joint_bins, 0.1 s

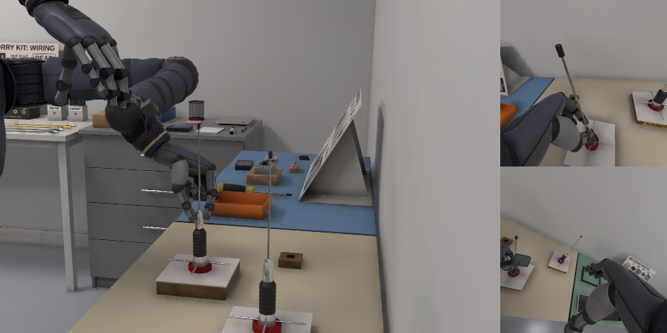R joints 112 28 -77 104 -101 99 -107, 509 -61 348, 0 0 -100, 100 0 0, 96, tips 15 -12 123, 21 106 124, 4 106 125, -13 107 122, -28 104 102. L joints 93 40 -98 118 45 -90 138, 563 142 131, 33 -28 -90, -66 -76 -1, 3, tips 15 -32 124, 16 -56 125, 6 -43 72, -10 -40 64, -21 -39 57. Torso joints 676. Camera 1081 -709 450, -43 87 -23, 89 45 1

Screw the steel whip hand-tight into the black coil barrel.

126 129 127 130 127 127 129 255 128 128 128 128 128 128 128 128 128 128 128 128 128 128 128 128 141 125 125 134 168 88 0 128 128 128 128 128 128 128 128 127 128 128 127 128 128 127 132
